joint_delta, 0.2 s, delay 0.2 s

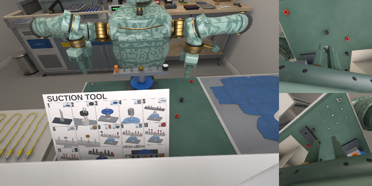R joints 137 63 -97 123 -110 125 129, 420 -272 211, 0 -1 -100, -93 36 -1, 32. L joints 127 48 -93 113 -112 118 -84, 476 208 187, 1 0 -100, 94 -33 1, 12. Torso joints 195. Base. Camera 986 -5 577, -72 -2 -70, 2 100 -5

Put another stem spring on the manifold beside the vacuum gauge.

R500501500500500500500500 L514396585560561525665488
